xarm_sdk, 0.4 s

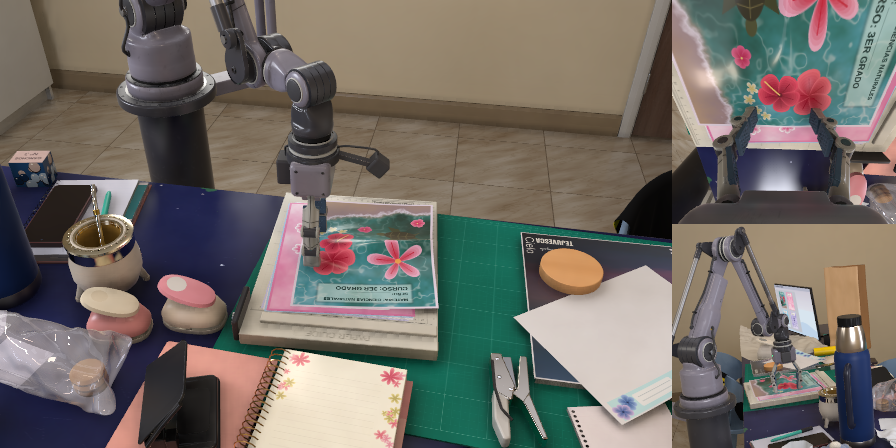R 406 49 42, 0 -1 -100, 78 -63 1, 71. Camera 1031 -323 602, -68 44 -59, 55 84 -1
arm.set_servo_cartesian([405.7, 49.1, 41.6, 179.7, 0.2, 51.1])
arm.set_gripper_position(573)

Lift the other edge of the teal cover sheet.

arm.set_servo_cartesian([406.2, 50.0, 38.1, 179.7, 0.2, 51.3])
arm.set_gripper_position(496)
